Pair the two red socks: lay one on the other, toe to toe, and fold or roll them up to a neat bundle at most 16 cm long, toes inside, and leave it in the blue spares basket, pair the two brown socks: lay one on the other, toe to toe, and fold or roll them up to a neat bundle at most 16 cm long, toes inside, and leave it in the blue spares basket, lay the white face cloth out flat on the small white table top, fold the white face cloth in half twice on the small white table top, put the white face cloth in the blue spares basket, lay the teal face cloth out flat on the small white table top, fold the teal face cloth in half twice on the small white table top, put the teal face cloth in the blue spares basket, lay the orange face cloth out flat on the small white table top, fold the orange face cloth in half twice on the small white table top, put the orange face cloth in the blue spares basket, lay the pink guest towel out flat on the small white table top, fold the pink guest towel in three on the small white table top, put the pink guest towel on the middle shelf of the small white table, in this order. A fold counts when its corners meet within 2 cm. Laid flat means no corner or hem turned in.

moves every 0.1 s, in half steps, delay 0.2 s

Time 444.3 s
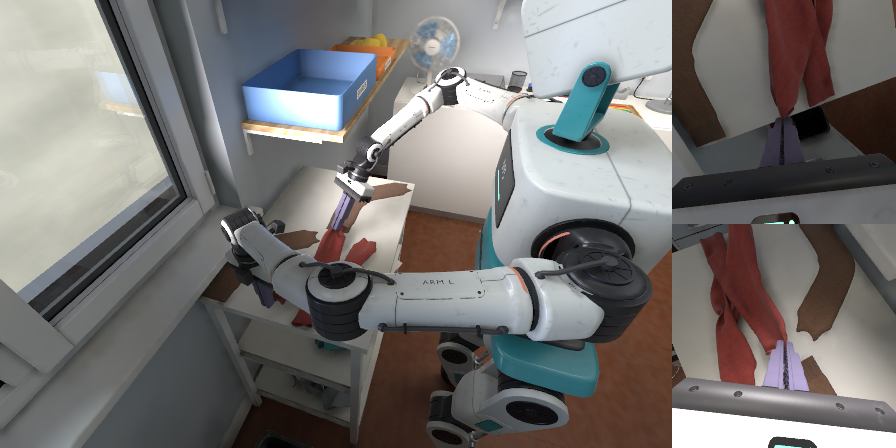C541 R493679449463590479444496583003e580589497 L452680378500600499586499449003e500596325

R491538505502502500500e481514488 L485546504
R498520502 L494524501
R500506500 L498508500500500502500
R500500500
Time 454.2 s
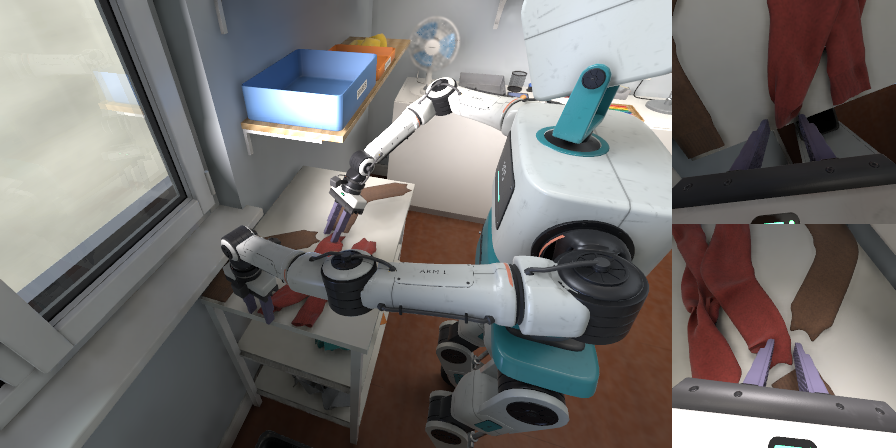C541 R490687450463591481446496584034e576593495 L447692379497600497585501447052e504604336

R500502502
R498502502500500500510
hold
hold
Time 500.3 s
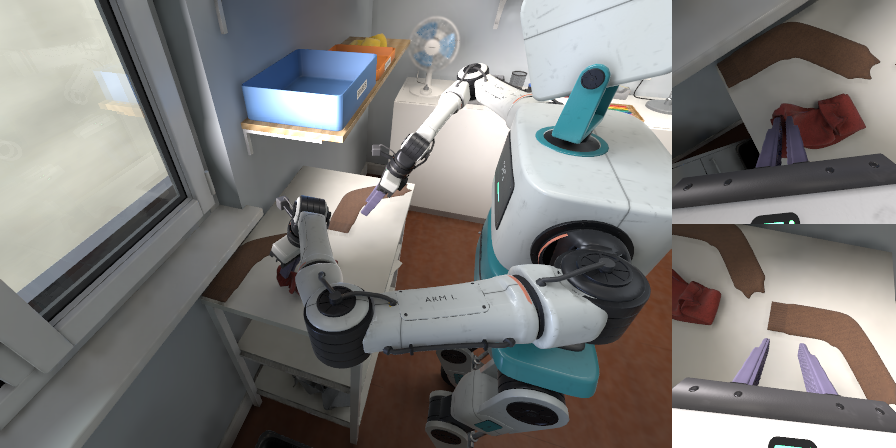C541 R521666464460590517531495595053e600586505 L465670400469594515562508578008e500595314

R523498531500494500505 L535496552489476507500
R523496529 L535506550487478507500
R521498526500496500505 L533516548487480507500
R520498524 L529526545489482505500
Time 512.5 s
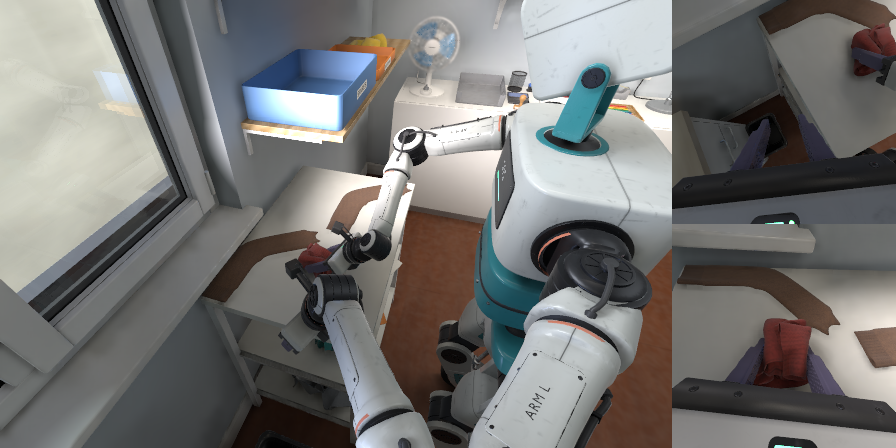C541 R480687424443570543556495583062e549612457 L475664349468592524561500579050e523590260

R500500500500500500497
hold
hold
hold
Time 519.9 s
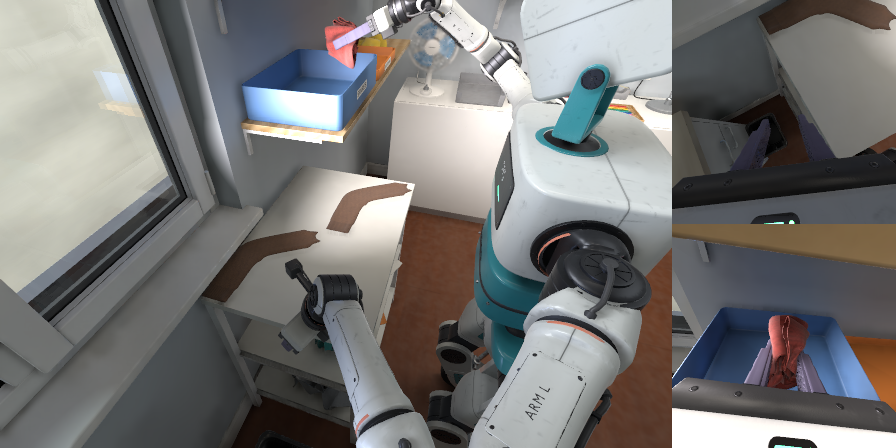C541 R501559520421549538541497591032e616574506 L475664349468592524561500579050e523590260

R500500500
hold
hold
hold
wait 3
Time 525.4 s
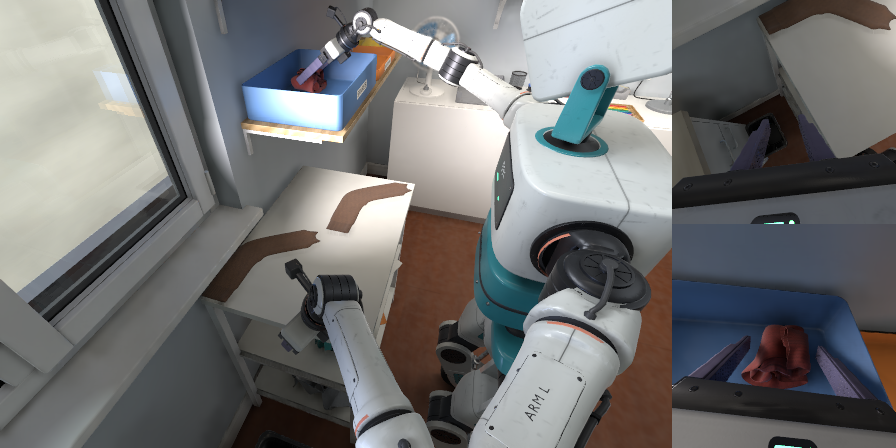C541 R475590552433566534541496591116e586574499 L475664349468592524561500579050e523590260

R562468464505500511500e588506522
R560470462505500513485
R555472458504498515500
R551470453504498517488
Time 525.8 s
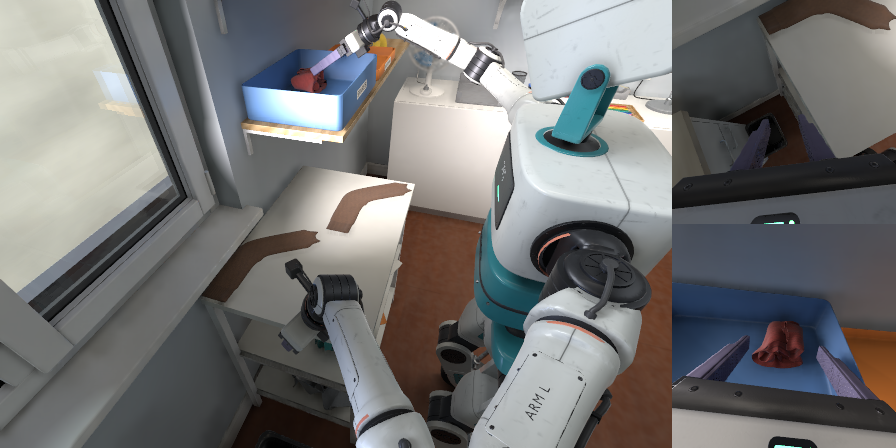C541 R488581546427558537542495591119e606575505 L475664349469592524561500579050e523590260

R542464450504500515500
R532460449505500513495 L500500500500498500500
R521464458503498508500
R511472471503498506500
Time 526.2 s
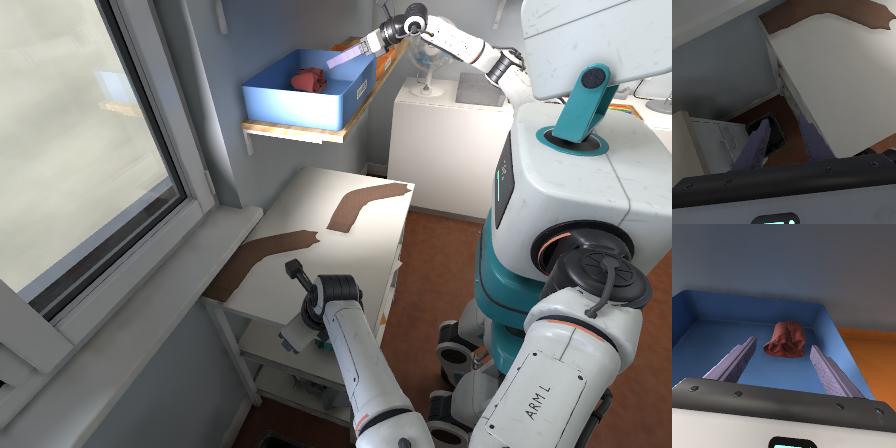C541 R500574535421547539543496590095e622579506 L475664349469592524561500579050e523590260

R504484484
R501494494
hold
hold
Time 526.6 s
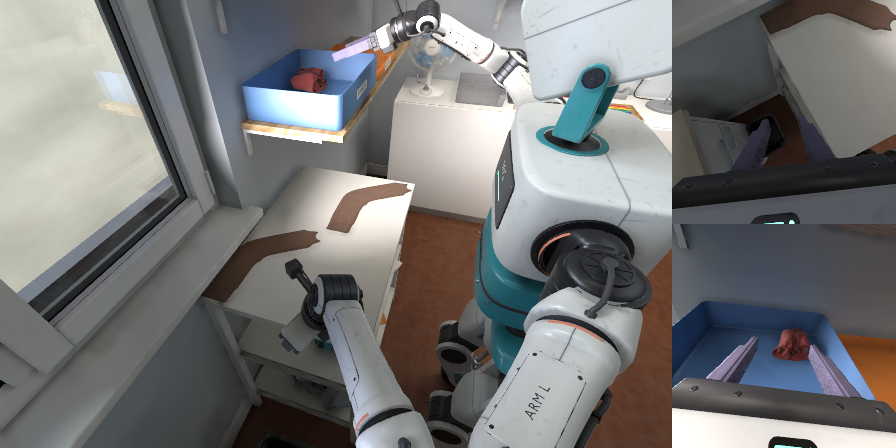C541 R503568528419542540542496591090e625579506 L475665349468592524561500579050e523590260

R494496477500500500495 L496500504
R489492451500500500487 L491500505502502502503
R484490428498500498500 L489500505
R481490413498500498492 L485500506502502502497
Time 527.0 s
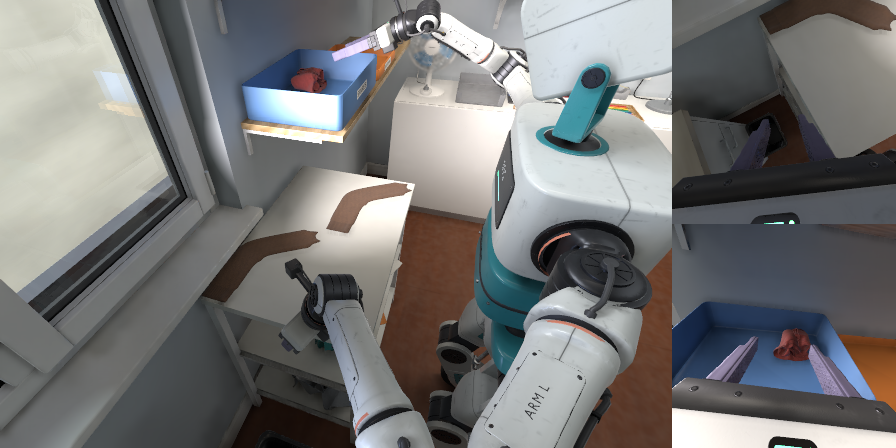C541 R503567526418542540542496591090e624579506 L475664349468592524561500579050e522590260

R484490408e462474496 L483498510504502504500
R486490410500500498493 L483500512504502504493
R486494410498500496500 L481498512504502504500
R482500408498500496495 L478498514504502504500
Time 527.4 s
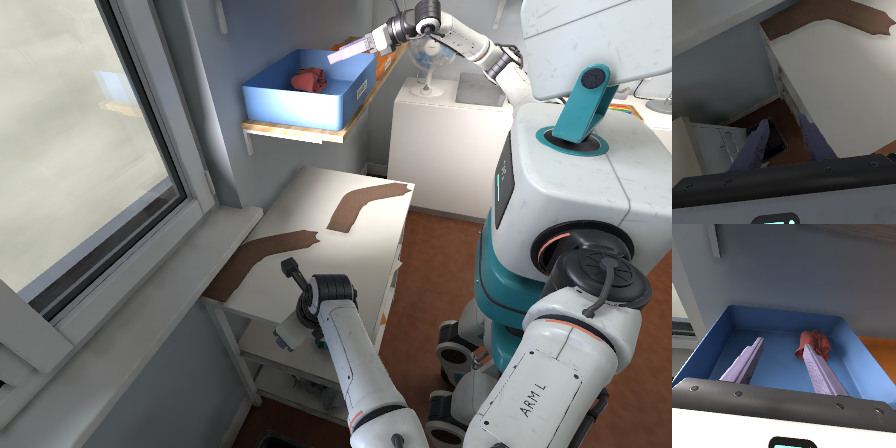C541 R499565508419543539542496591070e617575506 L472664351467591526562500578053e522590261

R480498407498500498500 L478500514502502502500
R480496405498500498494 L476500514502504502500
R480502405498498496500e442464478 L478500514504504504500
R482510410498498496496 L480502516504502504503
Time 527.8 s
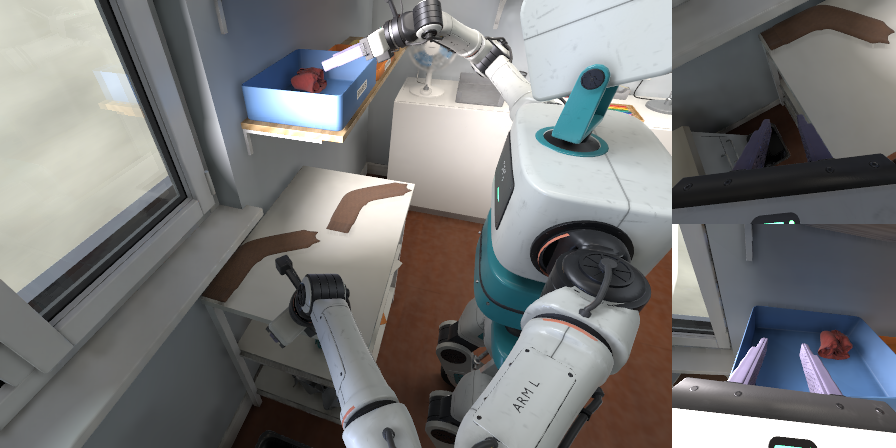C541 R494564486420545539542496590052e601567503 L467664354465589529564500577046e519591264

R484512408498498496500 L478500516502502502500
R484514404498496496495 L476498516502502502500
R482514404498496496500 L476498518504504504496
R484516410497496494496 L474498521504504504494
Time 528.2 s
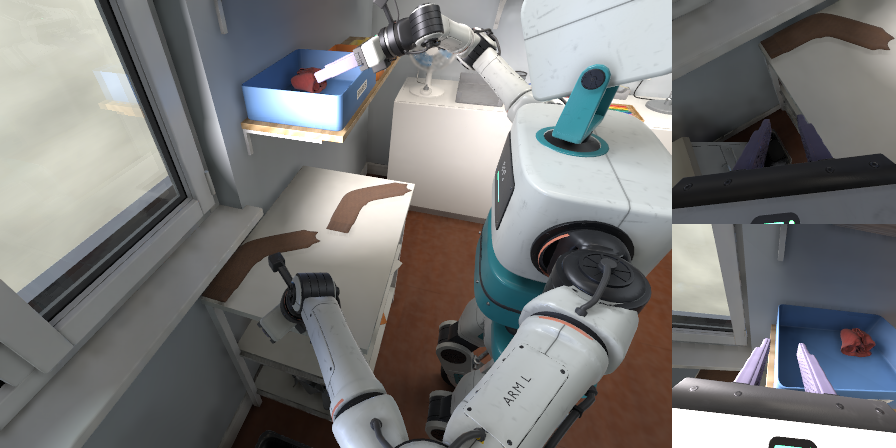C541 R490565468421548538541496591048e591562498 L463664357464588531565500576049e518592266

R487526416497494492500e452480461 L463498528504504504500e481498524
R492540425497492492500 L456500538506504505500e476500532
R494560445497492492500 L456500536506504505500e478506532
R496582463497492492500 L461500530504504504500e481506530
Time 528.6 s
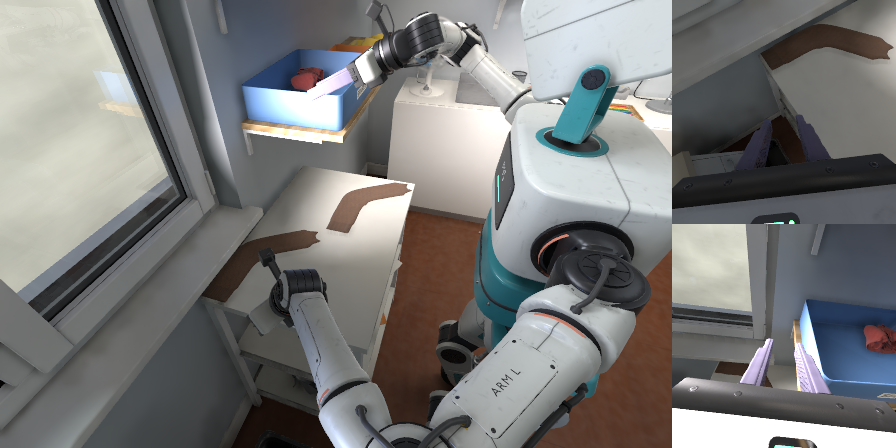C541 R487569448422552535538496592039e578557489 L456664362462586534567500574043e514592270

R497592474497492492500 L465498528e483502526
R499592476497492492503 L471500527502502504497
R500594480497492494500 L473502527504504504500
R502594484497492494497 L473504527
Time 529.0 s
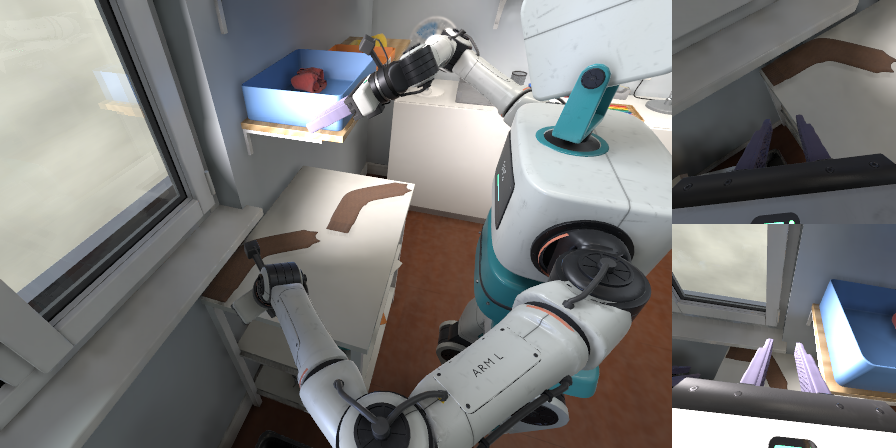C541 R485586438424558529533496594039e572561487 L448664370461584538569500572043e510593277

R501598492499492492500 L473504529502502502500
R501600494499490492500e500544514 L473504529504502504500
R500598498497488492500e508542517 L473504527504502504500
R502594502497486492500e514542518 L473504527504502502500
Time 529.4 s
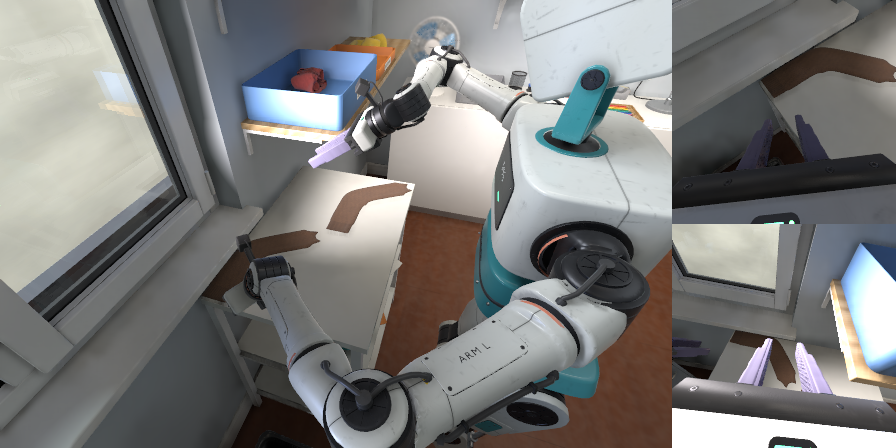C541 R485607435425562524527495596041e569571488 L442665376460583540571500571040e507594283

R503592512499484492500e524542523 L473508527502504502500
R500590520499484492500e529538525 L473510525502504504500
R497590524499482490500 L473510523504502504500
R495592524499480488500 L474514519504502502500
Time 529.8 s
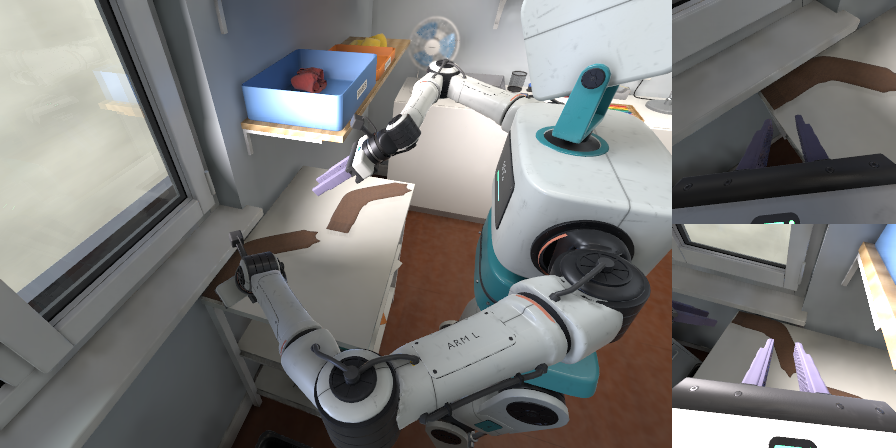C541 R485628436427567515517495599036e572581492 L436666382460581543572500569040e504596290

R493592525499480488500 L476516520504502502500
R489590527499478488500 L475518524
R487588527500476486500e510514505 L475526524502500502500
R488584523500476484500e496504498 L478530522502500502500
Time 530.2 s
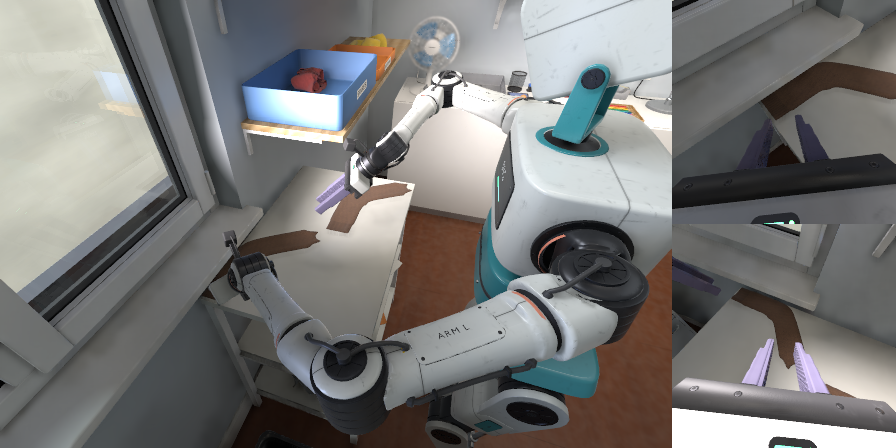C541 R484651442433574503500495600036e579590497 L430670388459579546574499567040e502600298

R486566521501478486500e489502493 L482526514502500502500
R488548519501484488500e487500493 L487520507502498502500
R493524511501492494500e490496495 L494510503
R498506504e496500498
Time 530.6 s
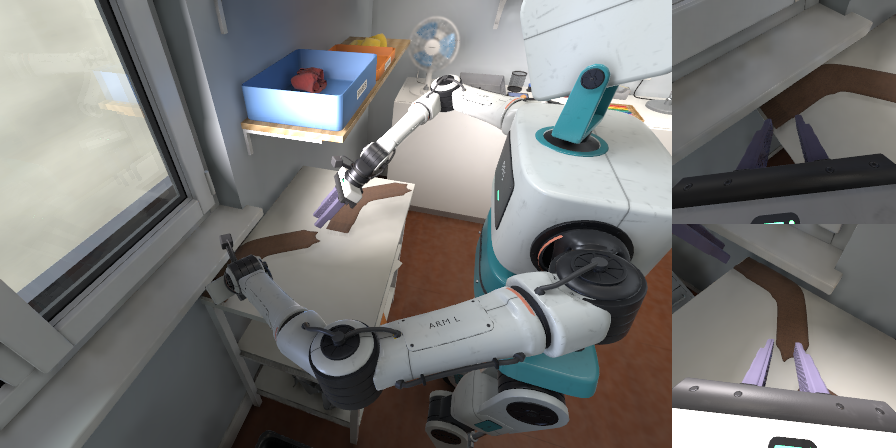C541 R480666446441580494484496599036e578591496 L426675392458578547574499567040e502603303

hold
hold
hold
hold
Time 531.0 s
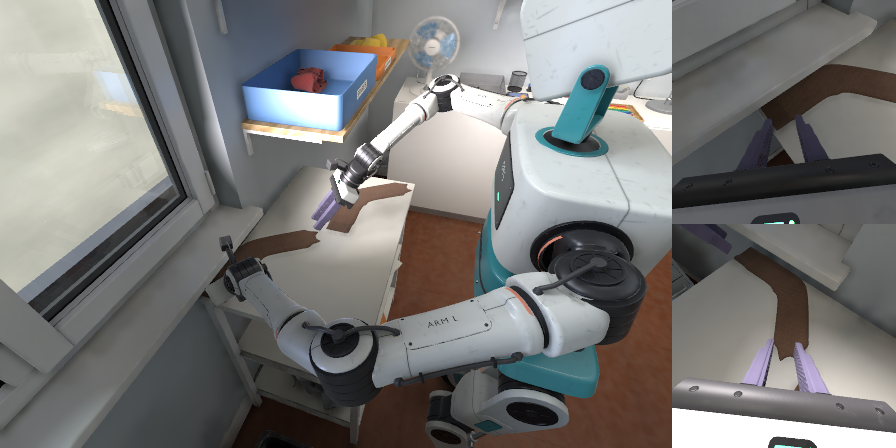C541 R480669448443582492480496598036e577591496 L425676392457577547574500568040e502604304

R488518499502498498500 L498518504502500502500
R476540499502496496500 L493536507
R470560501501496494500 L482550514504500502500
R471564505500496496500 L474548521506500505500
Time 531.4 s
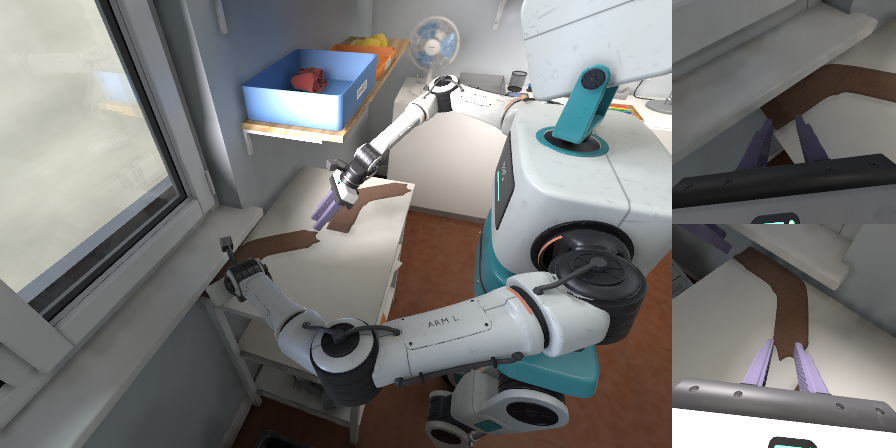C541 R478672448444582492479495598036e574593494 L425679393457577547574500568040e502607306

R480552502 L471536523504500504500
R490536501 L472520521502500504500
R496518500 L483510512502500502500
hold
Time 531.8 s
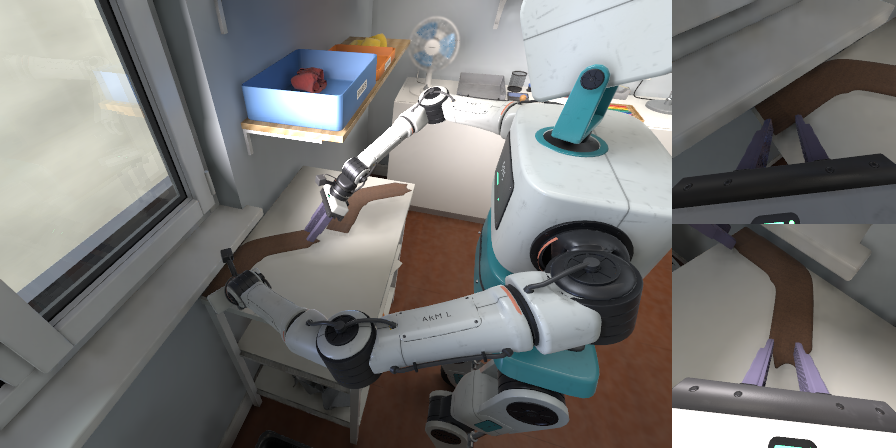C541 R473684448446584491477496597036e570598490 L420687397456575549574499568040e504613314

hold
hold
R500500500
R500502500 L500502500
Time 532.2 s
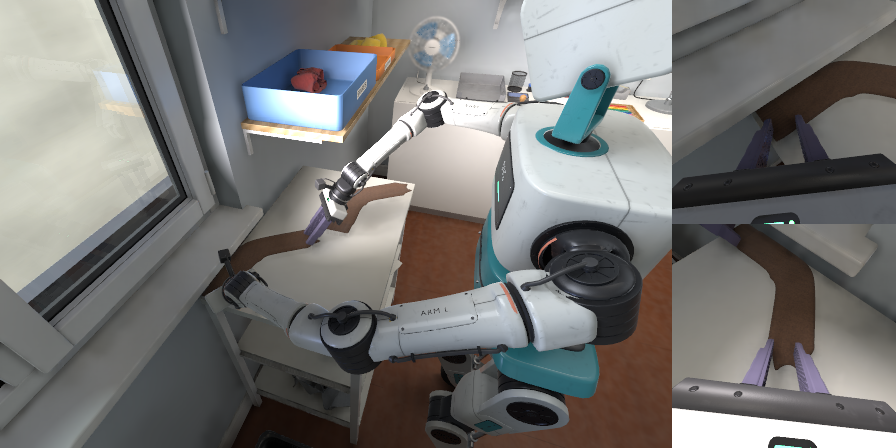C541 R472686448446584491477496597036e569599489 L418689398455574550574499567040e505615319

R500506500 L500506500
R500508500 L500508500
R500506500 L500508500
R498506500 L502510500
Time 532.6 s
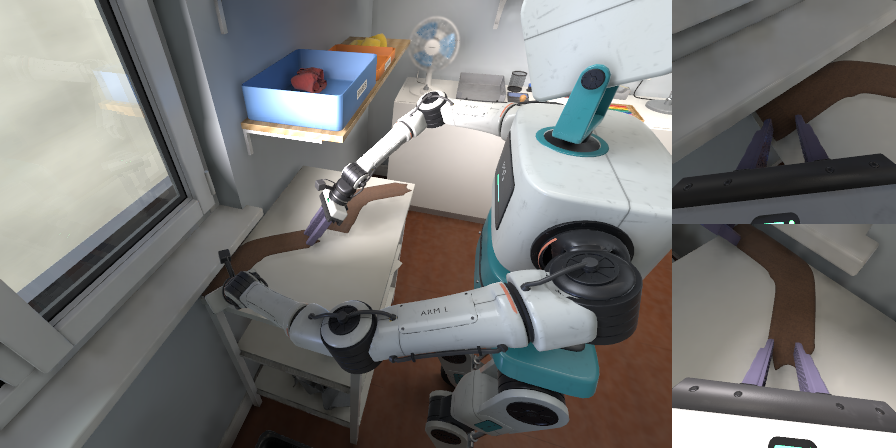C541 R472687448446584491477496597036e569600489 L418689398455574550574499567040e505615319

R498508500500500498490 L502510498498500500490
R500510500500500498490 L502510498498500498490
R502510500500500500490 L502510500500500498490
R502510500498500500490 L502512500
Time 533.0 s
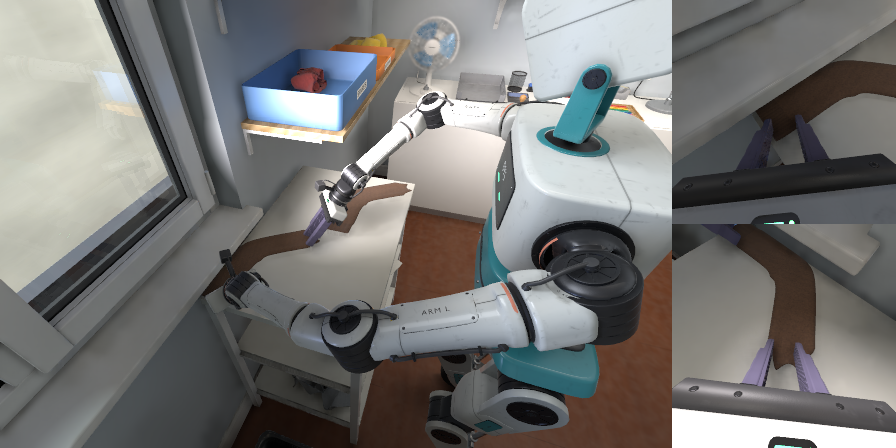C541 R472687448446584491477495597034e569600489 L417689398454573550574500567040e505616319

R502510500498500498490 L502512498498500498490
R502510500500500498490 L502512498498500498490
L502512498500500498490
R502510498500500498490
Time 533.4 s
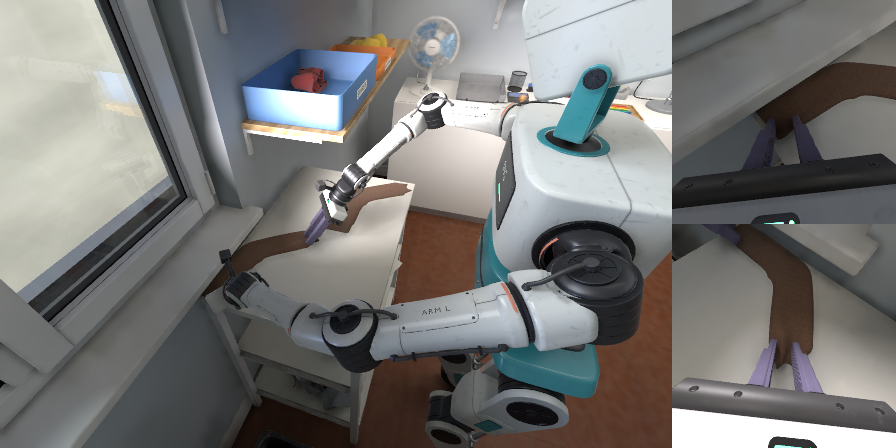C541 R472687448445583491477496597026e569600489 L417689398454573550574500568030e505616320

R502510498498500496492 L504512500498502496490
R502510498498500498492 L504512500498502496490
R502510498500500498495 L506512501498500498495
L504512500498500498495
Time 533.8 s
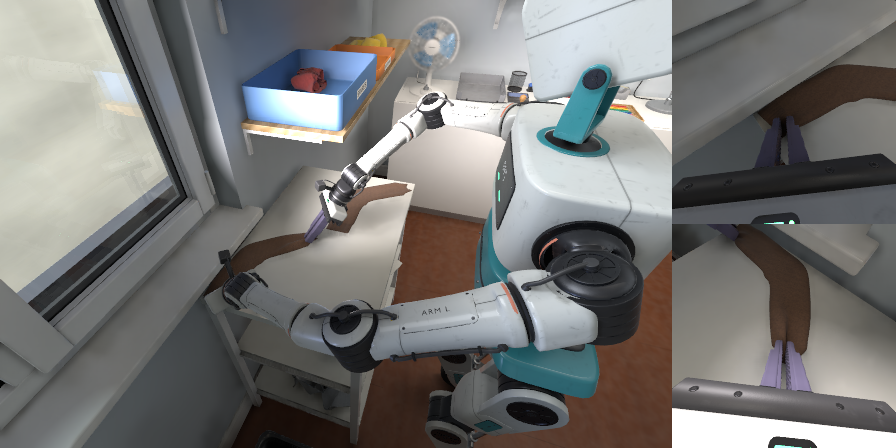C541 R472687448446584491477496597007e569600489 L417689398454573550574500567011e505616320

L504512500500500498495
R502510500
hold
hold
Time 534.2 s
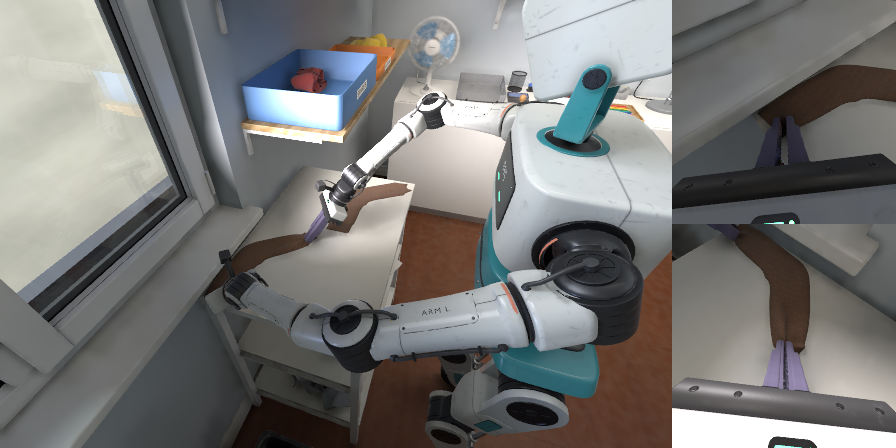C541 R472687448446583491477495597003e569600489 L417689398454573550574500568003e505616320

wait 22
R502512500
hold
R502510500
hold
hold
hold
hold
hold
hold
L502514498
hold
L504512498
hold
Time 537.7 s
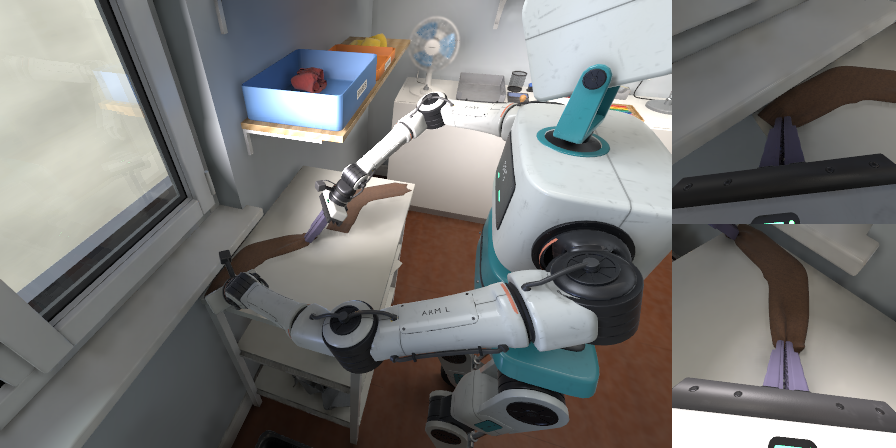C541 R472687448446583491477495597003e569600489 L417689398454573551574500568003e505616319

hold
L498502500500500500500
hold
hold
hold
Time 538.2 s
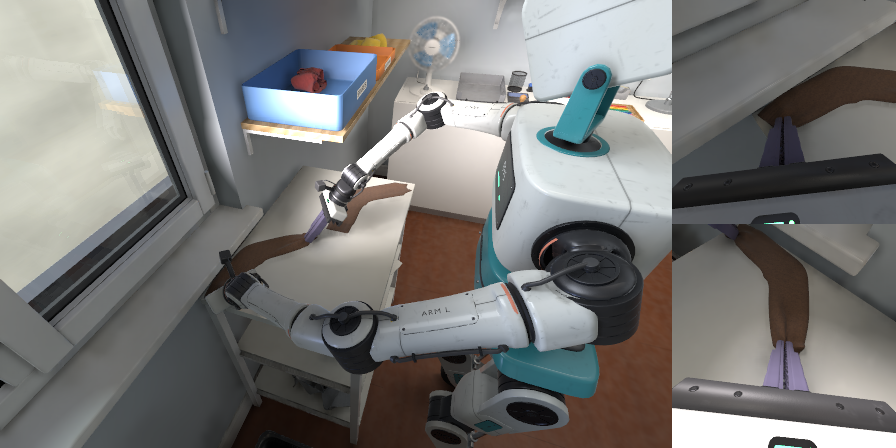C541 R472687448446583491477495597003e569600489 L417689398454573551574500568003e505616319

L500504500500500500504
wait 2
L500504500498500498495
hold
L500502500500500500500
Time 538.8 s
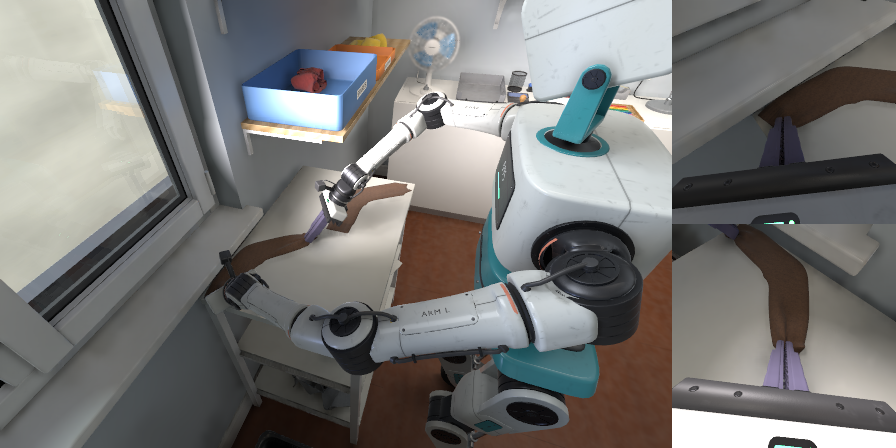C541 R472687448446584491477495597003e569600489 L417689398454573551574500568004e505616319

hold
hold
hold
hold
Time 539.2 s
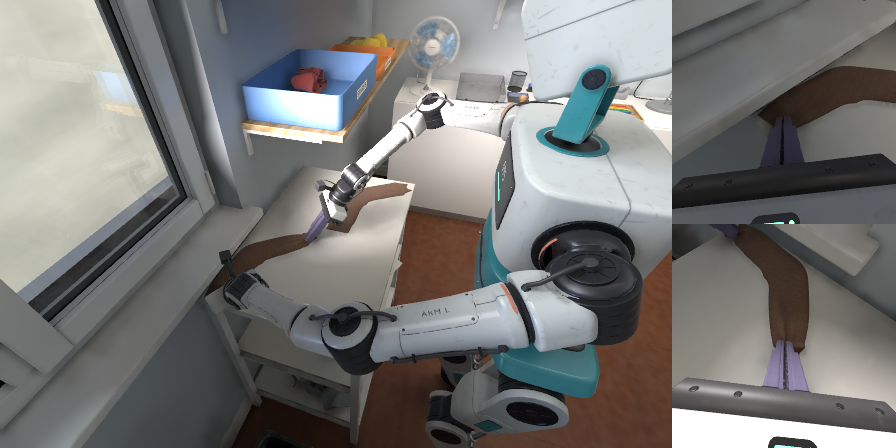C541 R472687448446584491477495597003e569600489 L417689398454573551574500568002e505616319

R523502494498500500500 L517502488498502498500
R543492489498498502500 L539496474498504498500
R562474485498498504500 L554482468500506500500
R570458483497500506500 L559462472504508502500
R569446491497500508500 L558442484506510503500
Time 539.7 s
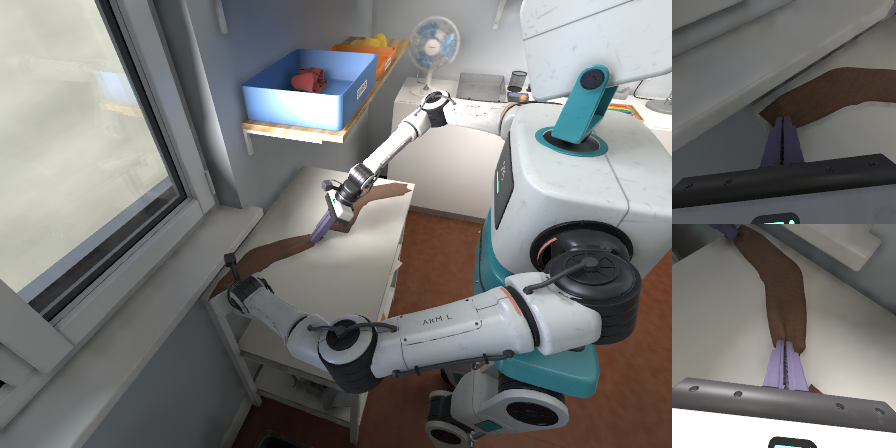C541 R478686447445583490476496597003e572600491 L423688395455573551575500567002e504614312

R562436503497500510500e566476537 L550428499508510503500
R551430515497500510500 L544426519508510505500
R538430522497500508500 L539428532508512505500
R526442523497500506500 L527440533508510505500
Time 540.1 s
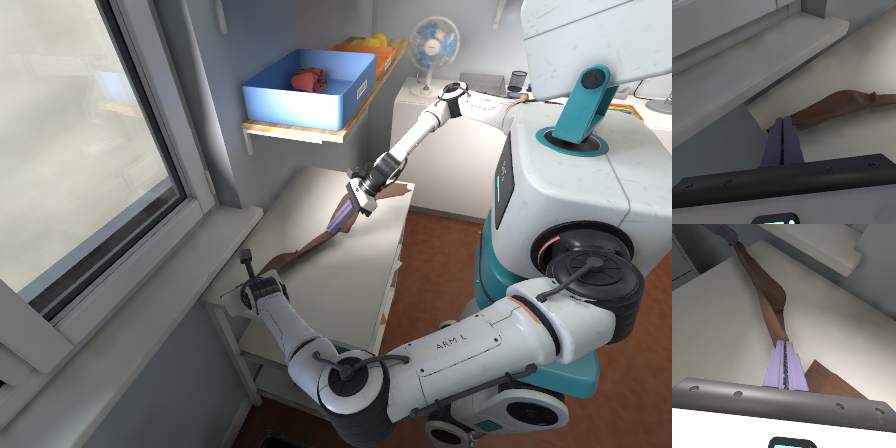C541 R493673445439579489477496597003e587598500 L434676392456570557579500562002e505607294

R516460520 L516456524506508503500
R507480511500500502500 L508478515
L501492506
L500498502
